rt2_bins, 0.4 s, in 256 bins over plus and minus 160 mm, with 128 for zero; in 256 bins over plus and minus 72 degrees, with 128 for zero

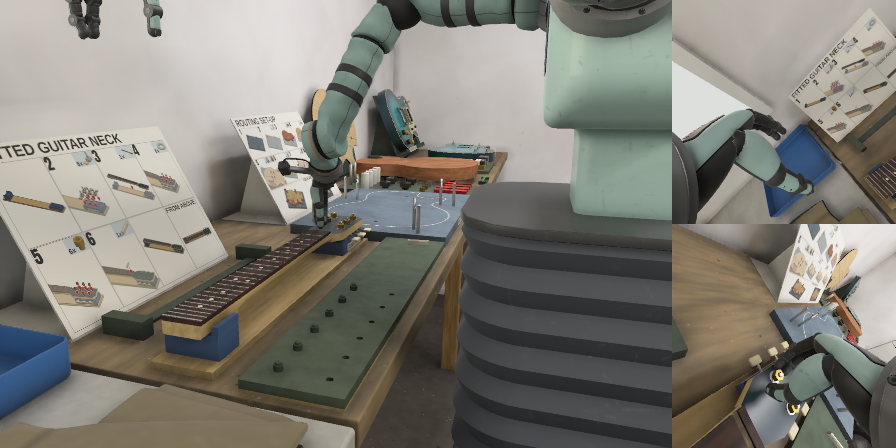R 484 -283 58, -1 0 -100, 34 -94 0, 21, tips 13 22 104, 20 56 105, 5 56 106. L 501 255 390, 0 0 -100, -100 0 0, 70, tips 12 2 105, 18 -80 105, 3 -81 105. Base. Camera 77 774 329, 32 -92 -24, -94 -33 0

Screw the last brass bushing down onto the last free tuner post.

0 129 127 128 128 127 203 188 128 128 128 128 128 128 128 128 128 128 127 128 128 128 128 34 128 128 128 128 128 128 128 128 128 128 128 128
